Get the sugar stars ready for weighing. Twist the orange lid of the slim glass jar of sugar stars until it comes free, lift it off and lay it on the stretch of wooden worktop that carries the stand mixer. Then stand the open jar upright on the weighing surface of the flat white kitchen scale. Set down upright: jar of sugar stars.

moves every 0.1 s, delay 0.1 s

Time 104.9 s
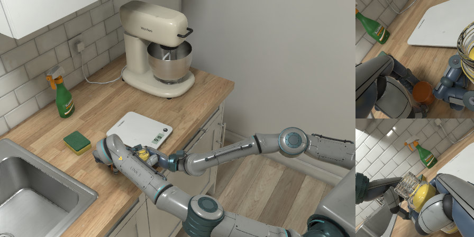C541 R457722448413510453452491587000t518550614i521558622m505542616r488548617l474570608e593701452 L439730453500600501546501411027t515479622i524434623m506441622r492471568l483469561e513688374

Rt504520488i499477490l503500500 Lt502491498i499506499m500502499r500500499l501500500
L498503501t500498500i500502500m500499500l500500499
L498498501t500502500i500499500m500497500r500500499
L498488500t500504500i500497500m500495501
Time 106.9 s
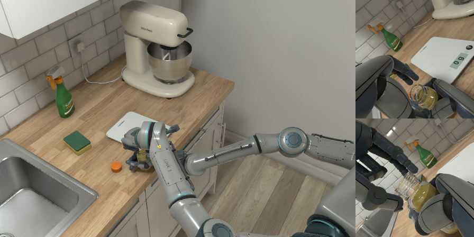C541 R457722448412510453452491587000t519551614i521558622m505542616r488548617l473570608e593701452 L467708452501599514564510424056t515488622i524417623m506417623r491468578l482468570e516673347

hold
hold
L499500501t500497500i500502500m500503500
Lt500488500i500512500m500512500
Lt500488500m500512500
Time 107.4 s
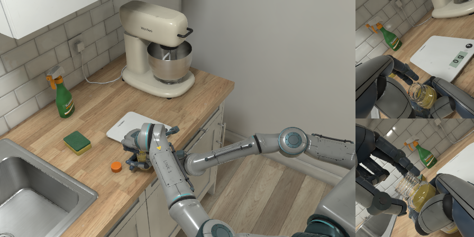C541 R457722448412510453452491587000t519551614i521558622m505542616r488548617l473570608e593701452 L467709452501599514564510424053t515487622i524419623m506419623r491468578l482468570e516674347

Li500511500m500512500
Li500506500m500506500
Lt500498500i500505500m500504500
Lt500501500i500502500
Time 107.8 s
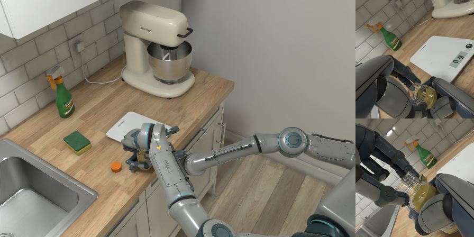C541 R457722448412510453452491587000t519551614i521558622m505542616r488548617l473570608e593701452 L467709452501599514564510424030t515476622i524431623m506432623r491468578l482468570e516674347

Lt501488496i499508498m500508497r500501498l501500500
Lt504468487i498518495m499517493r500501496l501501497
Rt504519489 Lt506455475i496527491m498524488l501501496
Lt506455473i496527490m498524487r500501496l502501496
Rt504517490i499479492r501500500 Lt506455474i496528490m497525487r500501496l502500496
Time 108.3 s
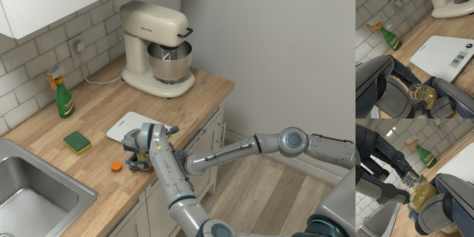C541 R457722448412510453452491587000t519550614i521558621m505542616r488548617l473570608e593701452 L466709451501599514564510424025t516474622i523433623m510435622r491469575l482469567e516674347

Rt502508496i500490497r501500500l501500500 Lt504457477i497526492m495523489r500501496l501500496
R500503499t500499500i500500499r500501500l500501500 Lt503464482i495522493m497520491r500501496l501501496
R501503499t500498500i499502499m499503500r499503500l500503500 Lt501472488i494518495m503511495r500501496l500501496
R502502500t499496500i499504500m499505500r499505500l500505500 Lt500481493i497515496m506504498r500501496l500500496
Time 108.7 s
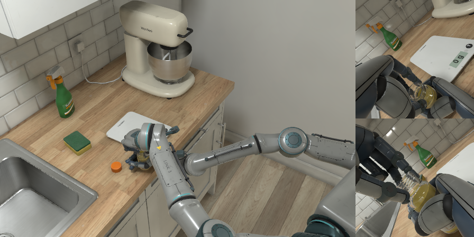C541 R457722448412510453452491587000t519549614i521560622m505542616r488549617l473571608e593701452 L467709451501599514564510424021t517473621i525432623m502440621r492471571l484469561e516674347

R502501500t498483504i500515501m497519504r499519502l500511498 Lt499487496i497512497m503502499r500501496
R502501501t497462507i500529501m498532506r499529503l499525492 Lt497495499i498508499m502500501r500501496l500500498
R502500502t497454506i500539497m499539506r499533503l498530488 Lt498496499i498507499m501500500r500500496
Rt498465503i500526497m500530504r500523502l501519491 Lt499492498i498508498m501502499l501500501
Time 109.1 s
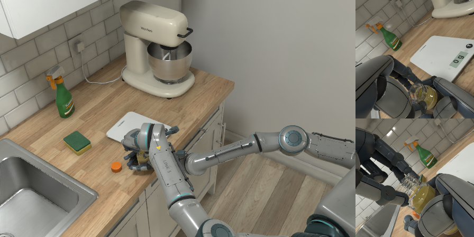C541 R457722449413509452452491587038t517522621i521583623m502568621r487573620l472590604e593701454 L466709452501599514564510424026t514475622i525433623m506435623r492472567l483469557e516674347

R506494501i500509498m502523500r501521499l501507496 Lt502490498m501504499l501499501
R512486502m502513499l501499500 Lt503485496i498509498m500506498r500499498
R521482507i500498501m502508499 Lt504477492i497512497m500510496
R530482512l500497502 L501499500t504472489i497515496m500512495
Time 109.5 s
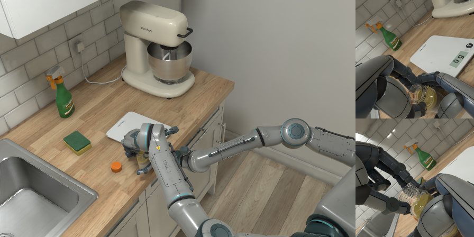C541 R463717450412509453452492587087t515497622i521599620m504598623r488599619l472602598e597693460 L466709452501599514564510424025t514475622i524434623m506436623r492471565l484469557e516674347

R537485518l499498502 Li497516496r500500498
R541491521l499497502 Ll500501500
R544495521l500497502 Lm499512495r500500497
R545497517 Lt503476491m499511495
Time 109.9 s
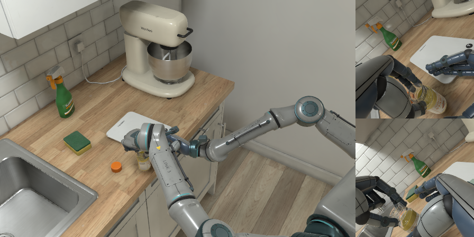C541 R478712458412509453453492588088t515496622i521599621m504599623r488599619l471599600e607683471 L466709452501599514564510424025t515474622i524434623m507436623r492471565l483469557e516674347

R546498510 Lt503478492i498514496m499510496l501500500
R546500502 Lt503481494i498513497m500508497
R548501498 Lt502483495i498512498
R549500498
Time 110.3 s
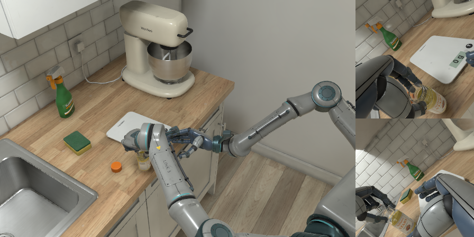C541 R498712461412509453452492588088t515496622i521599621m504599623r488599619l472597601e623675481 L466709452501599514564510424025t515475622i525434623m506436623r492471564l483469556e516674347

R550500498 Lt502484495i497511497m500507497
R549500498 Lt502485496i498509498m500505498
R544500499 Lt503487496i498507498m500503499
R539499500 Lt503486496m500504499
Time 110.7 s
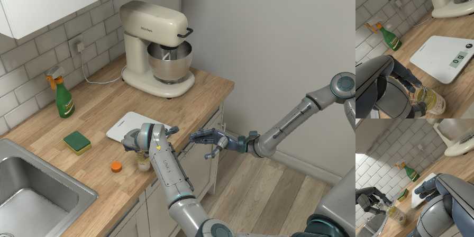C541 R522712460412509453452492588088t515496622i521599621m504599623r488599619l472597601e644670487 L467709452501599514564510424026t514476622i524435623m506436622r492471564l483469556e516674347

R526499500 Lt503484496i498508498
R510499500 Lt502480494i498510497m500506498
Lt502480494i498512497
Lm500507497
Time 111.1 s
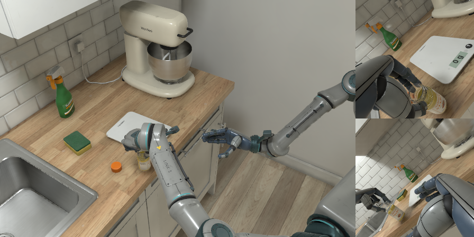C541 R529711460412509453452492587088t515496622i521599621m504599623r488599619l472597601e650670488 L467709452501599514564510424025t515475622i523434623m506436623r492471564l483469556e516674347

Lt503476491i498515496m500510496
R501497500 L501496500t503475491
R501491500e501493501 L500490500e499492500
R500483499e500484501 L500482500e499484500
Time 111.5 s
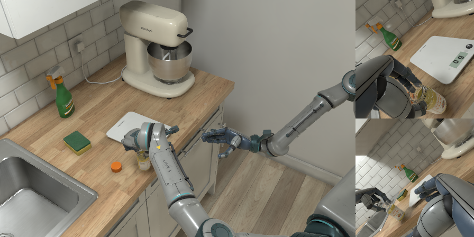C541 R529711460412509452452492587088t515496622i521599621m504599623r488599619l472597601e650669488 L467708452501599514564510424025t515475622i524434623m506436623r492471564l483469556e516673347

R500476500e500478500 L500476499t502476492e500478500
R500475500e502477499 L501474499e501477501
R500477500e501478499 L500476500t502478492m500509496e501479501
R500482500e500481500 L500481500t502479493i498514497m500509497e500482501
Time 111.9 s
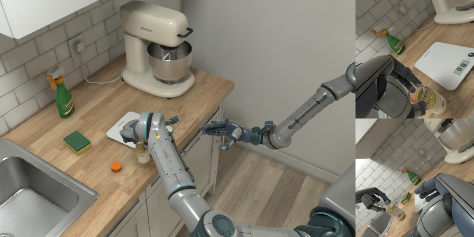C541 R528700460412509452452492587088t515496622i521599621m504599623r488599619l472597601e651661488 L467698452501599514564510424025t515475622i524434623m506436623r492471564l483469556e516665347

R500482500e500482500 L500482500i498513497m500508497e500482500
R500482500e500482501 L500482500t502480494e500482500
R501481500e500481501 L500481500t502482494i498512497m501507497e500481500
R501485500e498483501 L500484500t502484496i498511498m501506498e499481500
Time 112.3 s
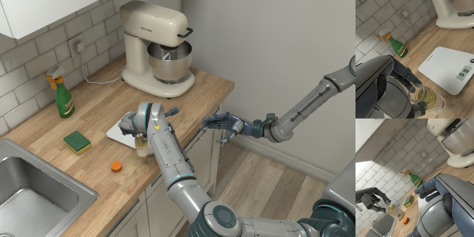C541 R528692460412509452452492587088t515496622i521599621m504599623r488599619l472597601e651653488 L466690452501599513564510424025t514475622i524434623m506436623r492471564l483469556e516657347

R500492500e497489501 L500492500t502485496i498510498e499488499
L500498500m500506498
Lt502486496i498509498m500504498
R500500500 Lt502488497i499507498m500503499
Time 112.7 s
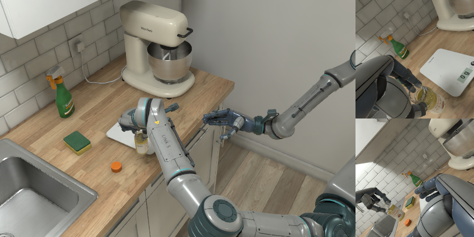C541 R528689460412509452452492587088t515496622i521599621m504599623r488599619l472597601e650648489 L466687452501599513564510424026t514476622i524435623m507436623r492471564l483469556e516651347

Lt502489497m500502499
Lt502488497m500503499
L499501508499499500500t502486496i498508498
L497504520499497501500t502484496i498509498m500504499
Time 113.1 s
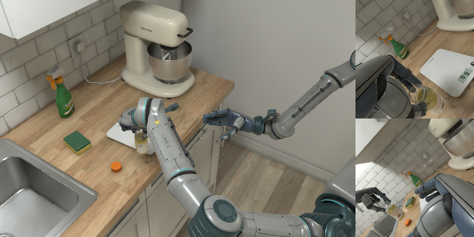C541 R529689460412509452452492587088t515496622i521599621m504599623r488599619l472597601e650648489 L466687452501599513564510424026t515476622i524434623m506436623r492471564l483469556e516652347

L495506532498496501500t502483495m500505498
L494507539497495501500t503479493i498512497m500507497
L494507541497494502500i498513497m500508497
L494508540498495502500t503478493
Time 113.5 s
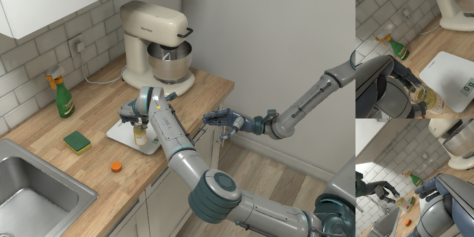C541 R528689460412509453452492587088t515496622i521599621m504599623r488599619l472597601e650648489 L464689466499600510569508428025t515475622i524434623m506436623r492471564l483469556e517648361

L494508541498495502500t503477492i498515496m500509497
L495507541498494502500
L495511539498495502500i498514496
L495517535498496502500t503478493
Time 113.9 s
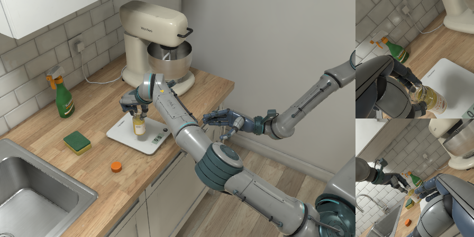C541 R528689460412509453452492587088t515496622i521599621m504599623r488599619l472597601e650648489 L461694486496600505574506433025t515475622i524434623m507436623r492471564l483469556e523653390

L496521525
L497521515
L498516506
L499510502
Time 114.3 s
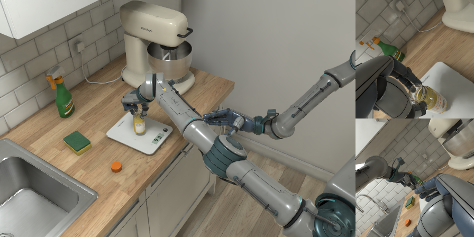C541 R528689460412509452452492587088t515496622i521599621m504599623r488599619l472597601e650648489 L460703493495600504576506435025t515475622i524434623m507436623r492471564l483469556e528662401

L499508501
L500507501
L500505501
hold
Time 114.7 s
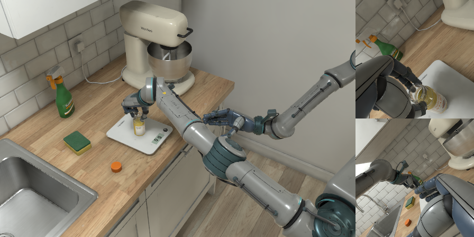C541 R529689460412509452452492587088t515496622i521599621m504599623r488599619l472597601e650648489 L460706494495600504576507435025t515475622i524434623m507436623r492471564l483469556e528663402

hold
hold
Lt503479493i497513497m499508497l500500501
Lt501491498i499506499m500504499r500500499
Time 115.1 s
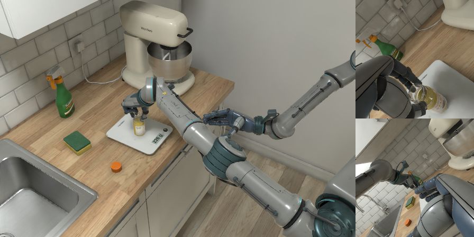C541 R529689460412509452452492587088t515496622i521599621m504599623r488599619l472597601e650648489 L460706494495600504576507435025t515475622i524434623m507436623r492471564l483469556e528663402

L500500500t500501500i500499500m500499500r501500500l501500500
L500497499t500503500i500498500m501497500r499500500l501500500
L501490498t500504500i500496500m500496500r499500500
L502480496t500512500i500487500m500484500r499500503l499499504
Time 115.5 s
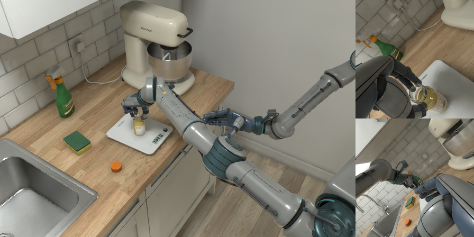C541 R528689460412509452452492587088t515496622i521599621m504599623r488599619l472597601e650648489 L460705493495600504576507435030t515478622i524432623m507433623r493471564l483470556e528663402

L505471493t500518500i500479500m500478500r500499507l500500505e497486489
L507466489t500513500i499484500r500500505l500499509
L508468480r500500506l500500505
L510474471r499500505l500499508
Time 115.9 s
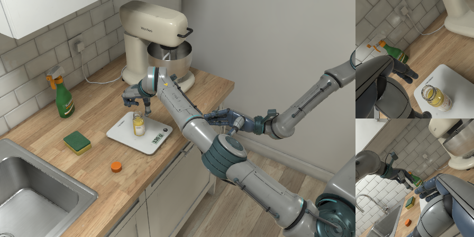C541 R529689460412509452452492587088t515496622i521599621m504599623r488599619l472597601e650648489 L463692490495600505576507435066t515493622i524412623m507412623r492471571l483469563e526657397

L511476465m499500500l500499506
L512477465r499499503l500499505
L511480469r500499502
L510483476r500499502l500499502e497491471
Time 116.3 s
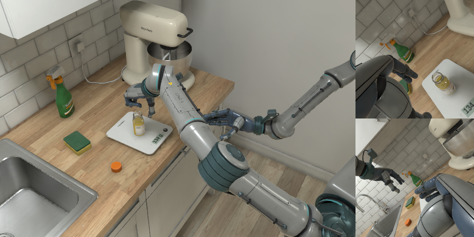C541 R529689460413509452452492587088t515496622i521599621m504599623r488599619l472597601e650648489 L467682475494600505576508435068t515494622i524411623m506411623r491470577l482469569e523644378

L506491487r500499501l500499502e498497484
L501498496
hold
L500500501
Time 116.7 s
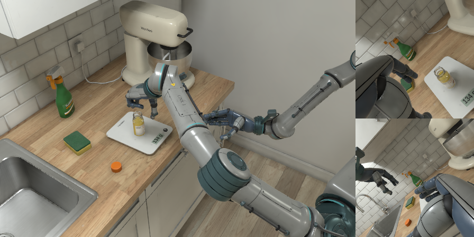C541 R528689460412509452452492587088t515496622i521599621m504599623r488599619l472597601e650648489 L469678470495600505576507435068t515494622i524411623m506411623r491469579l482468570e522642371

hold
hold
L500499499
L500499499
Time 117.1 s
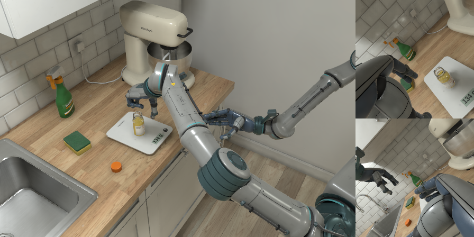C541 R529689460412509452452492587088t515496622i521599621m504599623r488599619l472597601e650648489 L469678470495600504576507435068t515494622i524411623m506411623r491469579l482468570e522642371

hold
hold
hold
hold
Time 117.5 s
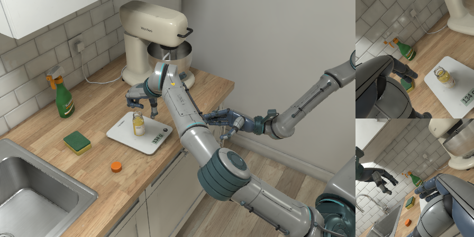C541 R529689460412509452452492587088t515496622i521599621m504599623r488599619l472597601e650648489 L469678470495600504576507435068t515494622i524411623m506411623r491469579l482468570e522641370

hold
hold
hold
hold
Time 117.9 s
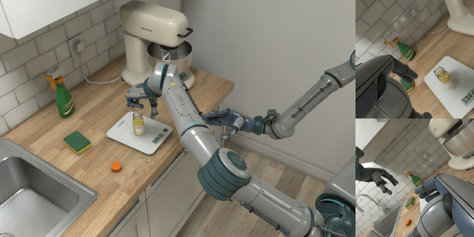C541 R529689460412509452452492587088t515496622i521599621m504599623r488599619l472597601e650648489 L469678470495600504576507435068t515494622i524411623m506411623r491469579l482468570e522641370

done
